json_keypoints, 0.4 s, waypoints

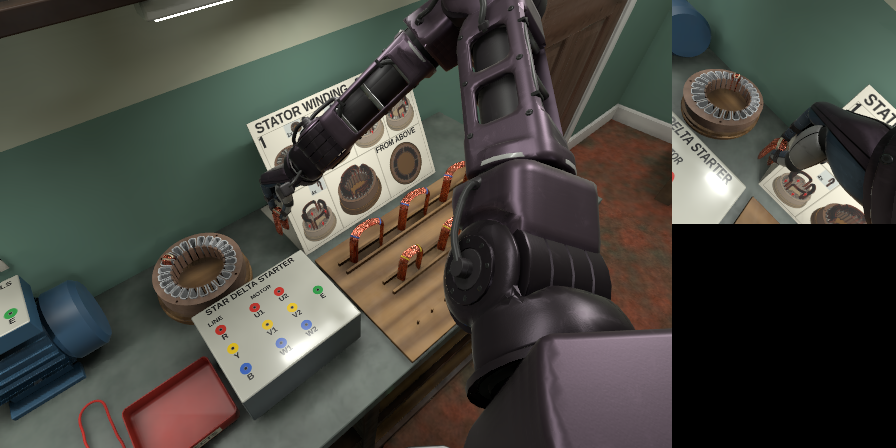R 321 -491 169, 8 10 -99, 76 -65 -1, 0, tips 13 29 104, 14 46 105, 5 37 58, -9 35 51, -18 34 47. Base. Camera 210 4 674, 1 -67 -74, -100 3 -4
{"arm": {"points": [311.8, -503.3, 287.9, 313.7, -484.5, 168.9, 328.8, -497.6, 168.8], "thumb": [13.0, 28.9, 103.9], "index": [13.6, 45.7, 105.4], "middle": [5.4, 36.6, 57.6], "ring": [-8.8, 34.6, 50.9], "little": [-18.0, 33.7, 46.6]}, "base": [0.0, 0.0, 0.000]}

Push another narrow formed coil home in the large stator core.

{"arm": {"points": [433.3, -458.9, 253.4, 425.0, -439.2, 134.9, 443.9, -445.6, 134.1], "thumb": [13.7, 32.5, 102.8], "index": [14.4, 42.6, 104.4], "middle": [5.3, 36.6, 57.9], "ring": [-8.4, 34.3, 51.4], "little": [-17.6, 33.2, 47.0]}}
